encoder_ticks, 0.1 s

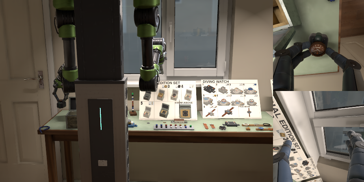R joints 11 0 135 0 -106 0, 563 -315 411, 91 -18 -36, 35 -7 93, 126, tips 0 -75 146, 12 74 147, -12 74 147. L joints 21 -4 108 -32 -80 -126, 427 418 166, 0 0 -100, 23 97 0, 33, tips 0 25 145, 12 -26 146, -12 -24 146. Torso joints 728. Base. Camera -1512 -294 656, 97 8 -21, 8 -100 -2
2174,2046,3582,2049,845,2052,126,0,-75,146,12,74,147,-12,74,147,2290,2001,3279,1679,1134,619,33,0,25,145,12,-26,146,-12,-24,146,728,0,0,2048

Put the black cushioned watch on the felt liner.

2175,2046,3582,2049,845,2052,126,0,-75,146,12,74,147,-12,74,147,2282,1903,3431,1640,1026,674,18,0,15,142,12,-17,144,-12,-18,145,728,0,0,2048
